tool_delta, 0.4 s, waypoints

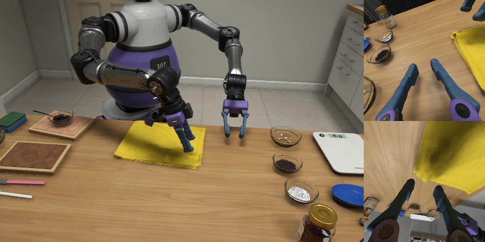R 32 527 730, 37 93 -4, 11 0 99, 44. L 194 559 830, -9 50 -86, -99 0 11, 30. Camera 1356, 1 53 85, 100 -2 0

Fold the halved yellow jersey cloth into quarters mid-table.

R478511517500500501481 L500501500
